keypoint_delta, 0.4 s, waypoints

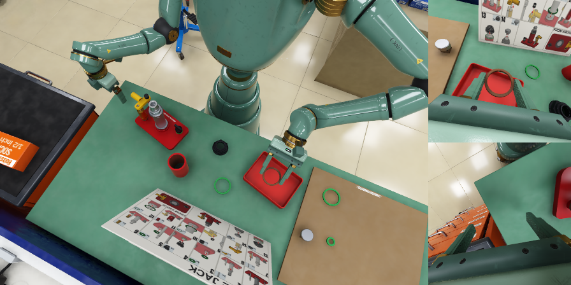R -391 803 528, 0 100 0, 81 0 -58, 110. L 194 765 189, -38 67 -64, -86 0 51, 59. Base. Camera 853, 1 93 37, 100 -1 0

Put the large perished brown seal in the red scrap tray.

R500500500 L531549481506501497496501503
